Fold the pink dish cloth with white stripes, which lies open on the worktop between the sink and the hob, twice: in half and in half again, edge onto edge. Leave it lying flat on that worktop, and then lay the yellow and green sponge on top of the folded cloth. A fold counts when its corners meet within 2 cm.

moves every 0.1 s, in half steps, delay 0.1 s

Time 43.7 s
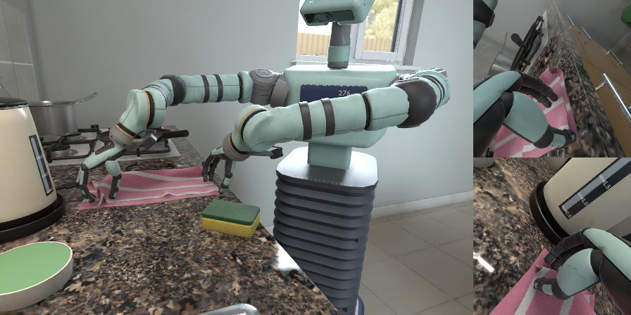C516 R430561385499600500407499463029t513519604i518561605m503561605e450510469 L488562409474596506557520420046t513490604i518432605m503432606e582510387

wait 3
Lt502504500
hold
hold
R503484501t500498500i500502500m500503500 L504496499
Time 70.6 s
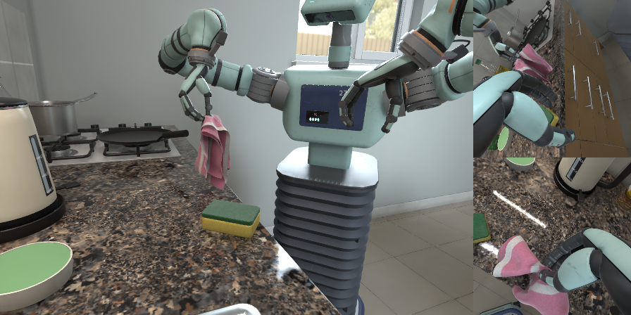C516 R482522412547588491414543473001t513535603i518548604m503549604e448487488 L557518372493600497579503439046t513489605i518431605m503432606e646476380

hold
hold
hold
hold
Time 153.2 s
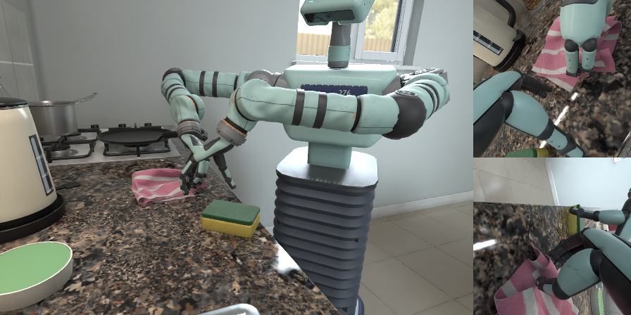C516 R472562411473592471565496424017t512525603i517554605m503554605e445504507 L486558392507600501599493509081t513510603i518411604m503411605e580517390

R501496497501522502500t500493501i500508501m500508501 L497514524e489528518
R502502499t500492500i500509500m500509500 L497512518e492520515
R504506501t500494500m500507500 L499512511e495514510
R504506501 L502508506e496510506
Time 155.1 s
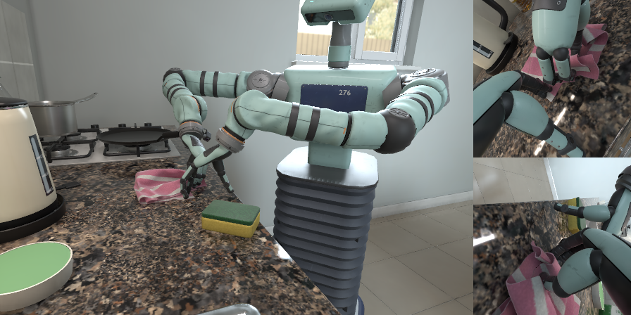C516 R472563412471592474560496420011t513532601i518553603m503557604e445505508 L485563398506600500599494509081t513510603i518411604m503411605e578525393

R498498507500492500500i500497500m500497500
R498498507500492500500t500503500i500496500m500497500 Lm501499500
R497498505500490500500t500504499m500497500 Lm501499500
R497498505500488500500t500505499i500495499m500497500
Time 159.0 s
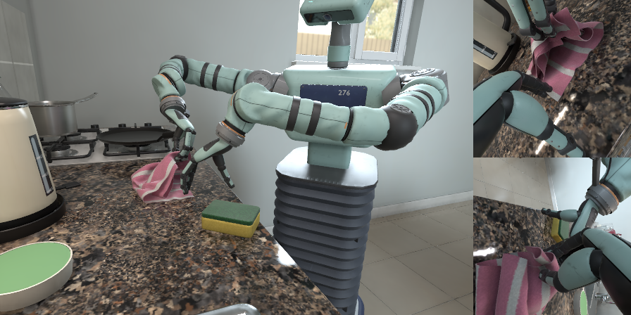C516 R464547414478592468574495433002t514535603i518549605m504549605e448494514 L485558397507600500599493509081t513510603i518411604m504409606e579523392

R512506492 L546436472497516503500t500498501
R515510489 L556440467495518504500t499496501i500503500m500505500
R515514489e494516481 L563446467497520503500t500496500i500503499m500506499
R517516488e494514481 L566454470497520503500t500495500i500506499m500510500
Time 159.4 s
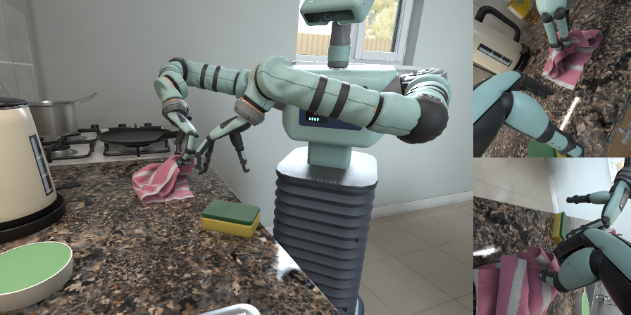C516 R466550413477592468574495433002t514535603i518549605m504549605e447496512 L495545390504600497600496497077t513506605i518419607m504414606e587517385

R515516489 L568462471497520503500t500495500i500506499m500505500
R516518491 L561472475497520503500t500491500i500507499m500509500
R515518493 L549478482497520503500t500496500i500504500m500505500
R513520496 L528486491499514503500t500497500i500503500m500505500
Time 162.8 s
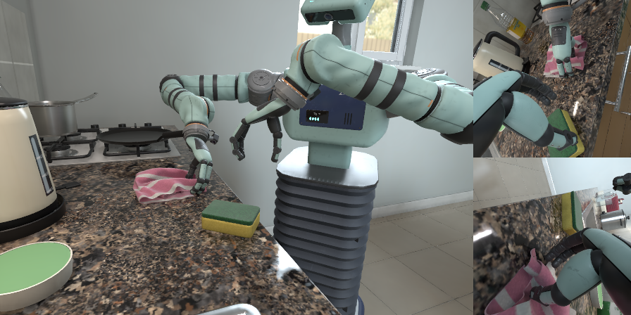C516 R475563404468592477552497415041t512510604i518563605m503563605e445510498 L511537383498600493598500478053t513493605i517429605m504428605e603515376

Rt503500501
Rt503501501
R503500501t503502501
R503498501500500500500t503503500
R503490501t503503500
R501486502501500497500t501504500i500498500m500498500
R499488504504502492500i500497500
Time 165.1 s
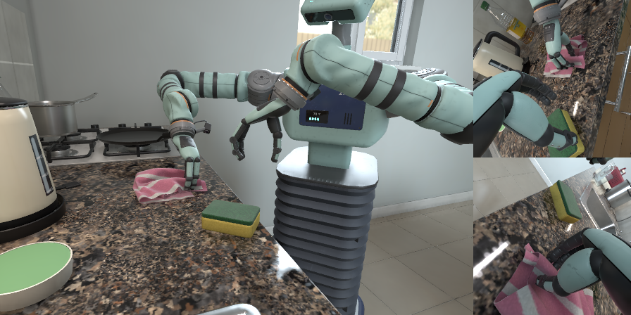C516 R472562407491599493538497408012t513527604i518552605m503551605e445506500 L511537383498600493598500478053t513493605i517429605m504428605e603515376

Rm500501500
hold
hold
R504500499t501497501i500503501m500503500
R503500497t501495501m500505500
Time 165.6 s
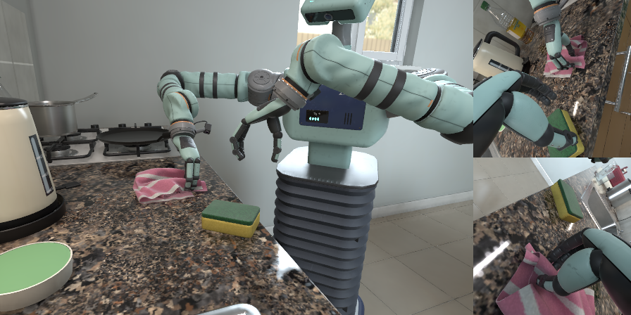C516 R472563407491599494538498408012t512527604i518551605m503552605e445507500 L511537384498600493598500478053t513493605i517429605m504428605e603515376

R504502494t501493500i500504500m500506500
Rt501495500i500502500m500502500
R503502497503500501500t501492500i500504500m500503500
R503500497t501494500i500503500m500501500
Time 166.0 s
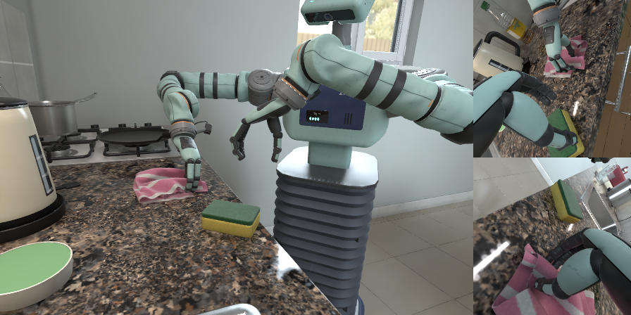C516 R472563406491599495538499408021t512523604i518555605m503557605e445507499 L511537383498600493598500478053t513493605i517429605m504428605e603515376

R505500496t501491500i500505500m500504500
R505500496t501493500i500503500m500502500
R503500497t501490500i500505500m500505500
R503500497m500503500
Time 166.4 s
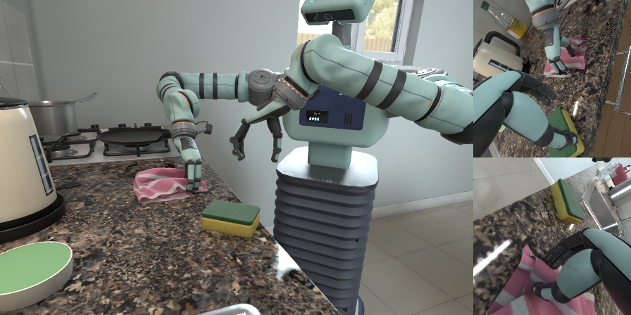C516 R473563405490599496538500408031t513516604i518560606m503560605e445508497 L511537383498600493598500478053t513493605i517429605m504428605e603515376

R505500496t501491500i500505500m500505500
R505500496t501493500
hold
Rt501497501
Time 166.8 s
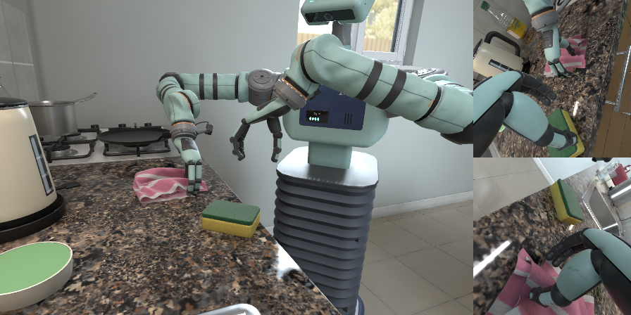C516 R473563404490599496538500408044t513509604i518565606m503565605e445508496 L511537383498600493598500478053t513493605i517429605m504428605e603515376

Rt501499501
Rt501501501
Rt500505500i500496499m500498499
Rt501512499i500493499m500496499
R503500501t501518498i500490498m500495499
R503492501t500502500i500504500m500502500
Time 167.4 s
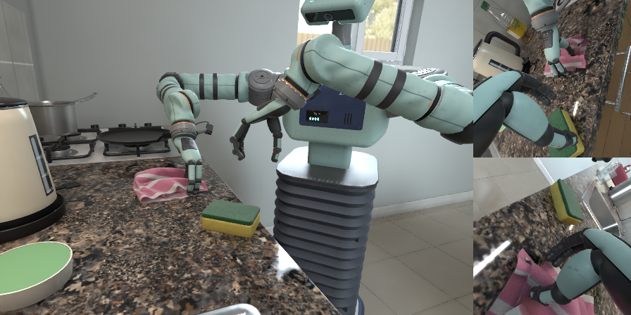C516 R473563404490599496538500408036t512513604i518561605m503563604e445508496 L511537384498600493598500478053t513493605i517429605m504428605e603515376

R503486501t500499501i500504501m500501501
R500486500499500496500
R496488501499500492500t500501500i500498500m500498500
R495492504t500504500i500498500m500499500
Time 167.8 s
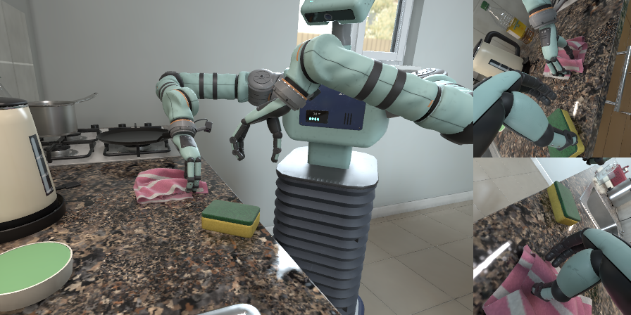C516 R473561404493600496538499408035t512516605i518563605m503563605e445508496 L511537383498600493598500478053t513493605i517429605m504428605e603515376

R497496503t501508498i500495499m500498499
R497498503t500504500i500496500m500496500
R497496503t500503500i500498500m500499500
R499496503t500499501m500499501
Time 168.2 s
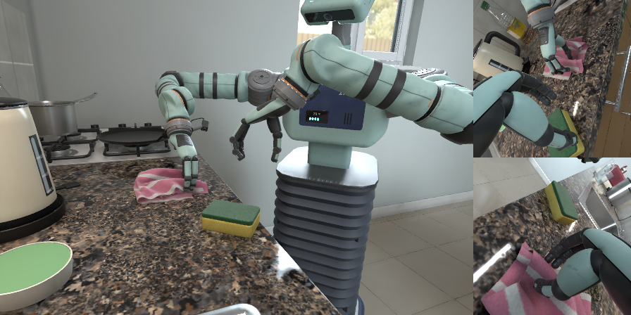C516 R471561405494600495538498408025t513521604i518558605m503560605e445507497 L510537383498600493598500478053t513493605i517429605m504428605e603515376

R499496503t500503500i500496500m500496500
R499496504t500504500
R499498504i500496500m500495500
R499498504t500504500i500496500m500495500
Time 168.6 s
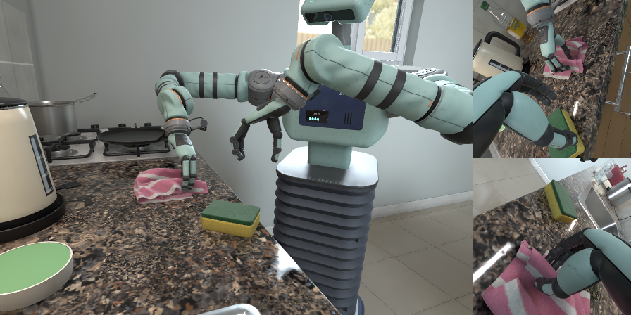C516 R471560405494600495538498408021t513523604i518556605m503557605e445507498 L511537383498600493598500478053t513493605i517429605m504428605e603515376

R502496506t500503500i500496500m500496500
R502496506t500504500i500496500m500495500
Rt500504500i500496500m500495500
R501498504t500504500i500496500m500495500
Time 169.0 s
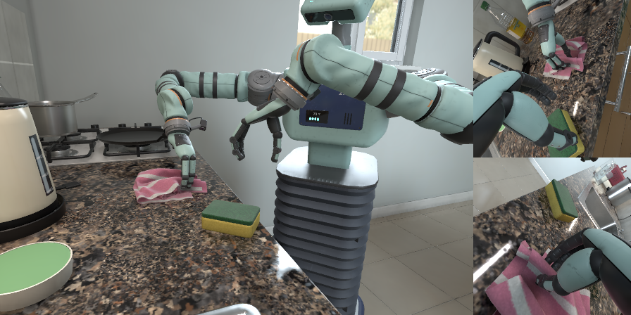C516 R470561406494600495538498408011t513528604i518551605m503552605e445506499 L511537383498600493598500478053t513493605i517429605m504428605e603515376

R502498506t500504500i500496500m500495500
Rt500504500i500495500m500495500
R503496501t500505500i500495500m500495500
Rt500505500i500494500m500494500
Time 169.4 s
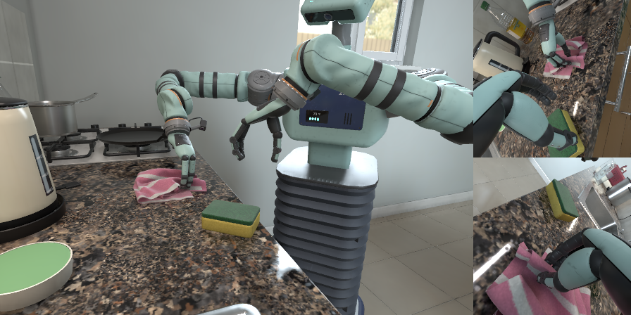C516 R470561406494600495538498408004t513531605i518547606m503546606e445506500 L511537383498600493598500478053t513493605i517429605m504428605e603515376

Rt500507500i500493499m500494500
Rt500503499i500492498m500493499
Rt500510497i499493498m501495498
Rt501518494i498489496m501493496
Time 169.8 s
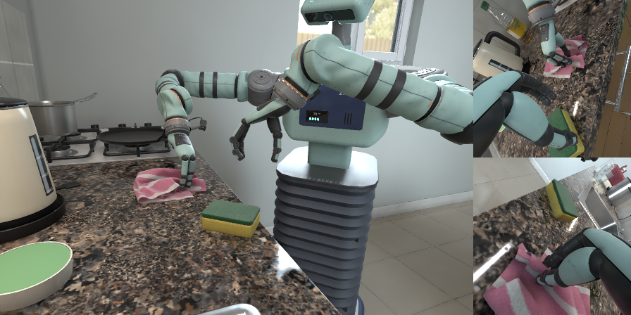C516 R470561406494600496538498408003t513529606i519544606m503543607e445506499 L511537383498600493598500478053t513493605i517429605m504428605e603515376

R503496501t502524492i498487494m501492495
R501490502t502524492i498486494
R499484503
R499478503
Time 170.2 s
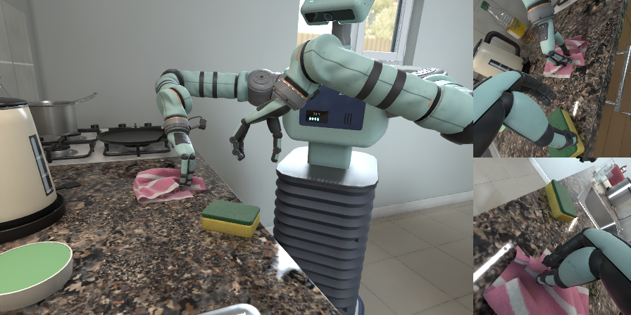C516 R470560407494600496538498408001t513530606i520543606m503544607e445506500 L510537383498600493598500478053t513493605i517429605m504428605e603515376

R496472501
R494470502
R494470502
R494470500
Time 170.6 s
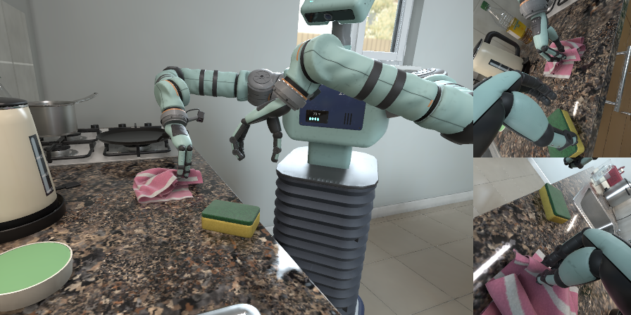C516 R468554407494600495538498408001t513530606i520543606m503544607e445503500 L511537383498600493598500478053t513493605i517429605m504428605e603515376

R492472501
R494476502
R496480501
R498486501
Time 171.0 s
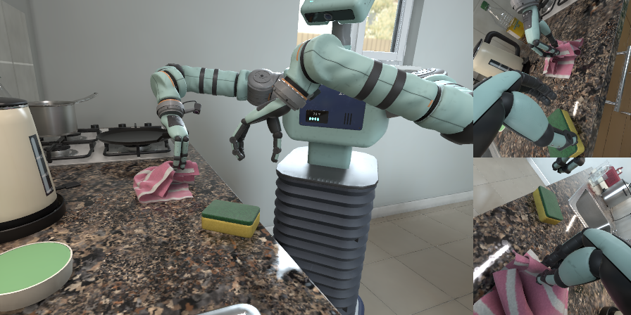C516 R466549407494600496538498408001t513530606i520543606m503544607e445501501 L511537383498600493598500478053t513493605i517429605m504428605e603515376

hold
hold
hold
R513502494
R522508484
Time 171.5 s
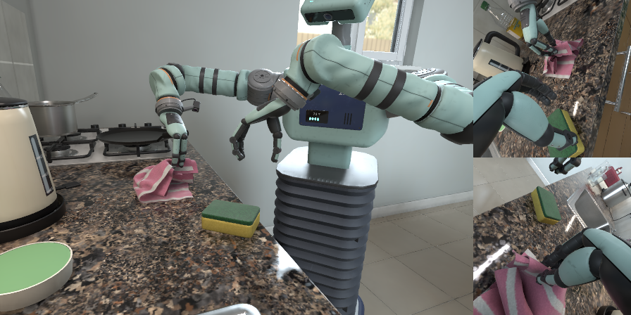C516 R466548407494600496538498408001t513530606i520543606m503544607e445501501 L511537383498600493598500478053t513493605i517429605m504428605e603515376

R527512479
R527514479
R525520479
R522522482e501516470
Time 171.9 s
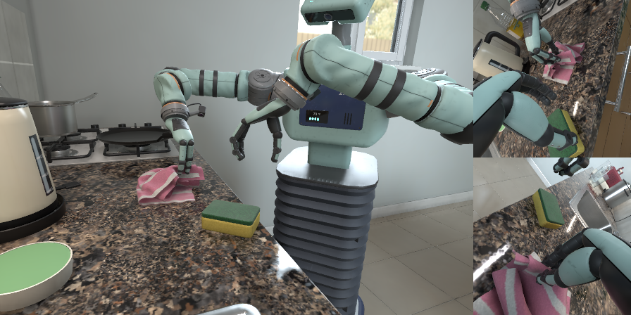C516 R471552402494600496538498408001t513530606i520543606m503544607e445504496 L511537383498600493598500478053t513493605i517429605m504428605e603515376

R516518486
R514510491
R508504497
hold
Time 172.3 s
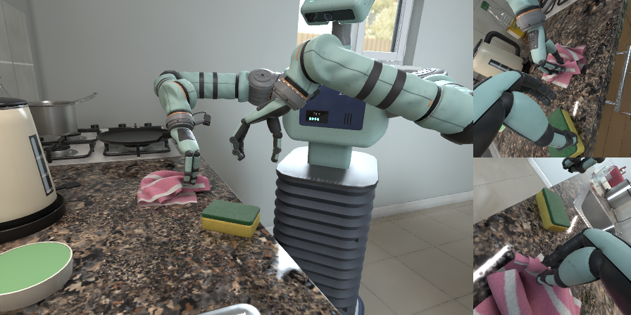C516 R474556399494600496538498408001t513530606i520543606m503544607e445507491 L510537383498600493598500478053t513493605i517429605m504428605e603515376

hold
hold
R503502501
R503508501i497487495
Rt501515495i497494497m501497497
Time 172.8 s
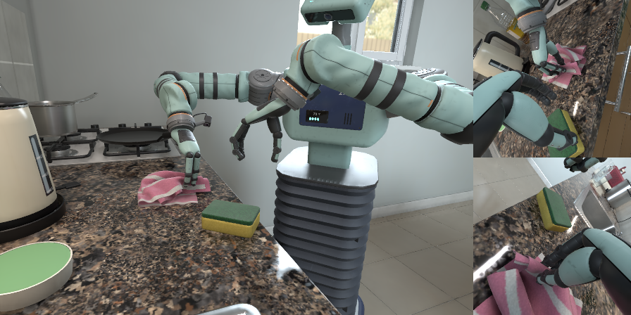C516 R474557399494600496538498408001t513530606i520543606m503544607e445507491 L511537383498600493598500478053t513493605i517429605m504428605e603515376

Rt501501498i497505500m500507499
Rt501491498i496512499m500513499
Rt501488498i498516499m500514498
Rt501488499i499514499m500510499
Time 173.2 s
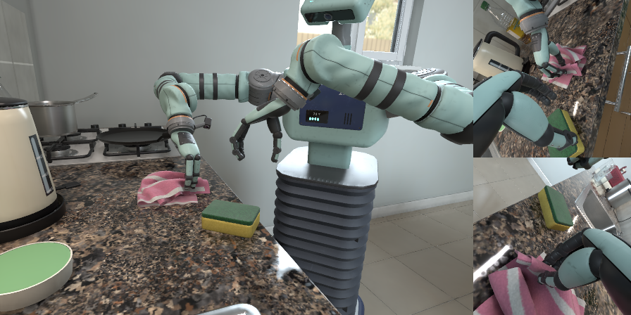C516 R474558399494600496538498408006t512530605i518548606m503550606e445508491 L510537383498600493598500478053t513493605i517429605m504428605e603515376

Rt500494500i500507500m500504500
Rt500498500
R505498503
R513498506t500501500i500499500
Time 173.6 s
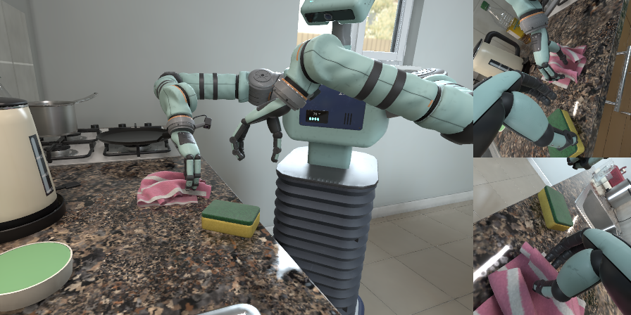C516 R474558399494600495538498408028t513519604i518560605m503559605e445508491 L511537383498600493598500478053t513493605i517429605m504428605e603515376

R520496508
R527496510
R529498511
R525498511
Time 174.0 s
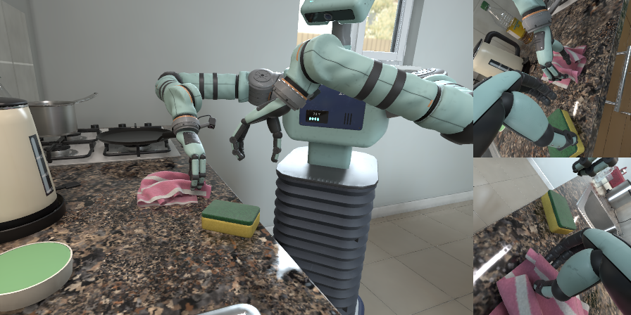C516 R477558400494600495538498408027t513520604i518559605m503559606e445508492 L510537383498600493598500478053t513493605i517429605m504428605e603515376

R517498507
R509498503
R505498503
hold
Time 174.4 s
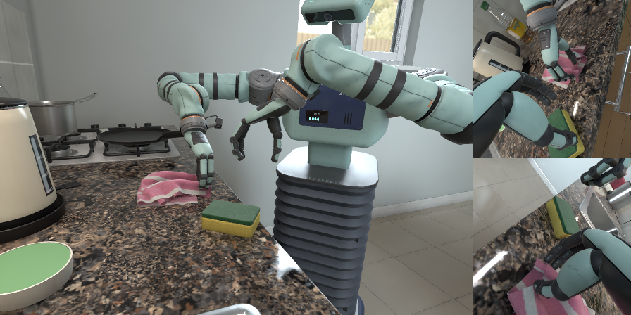C516 R481558402494600495538498408027t513520604i518559605m503559606e445508492 L511537383498600493598500478053t513493605i517429605m504428605e603515376

hold
R502500499t500502500i500498500m500497499
R502504499t500503500i500499500m500498499
R502506499t501509498i500495499m500496499
R504506499t501515496i499491498m500495499
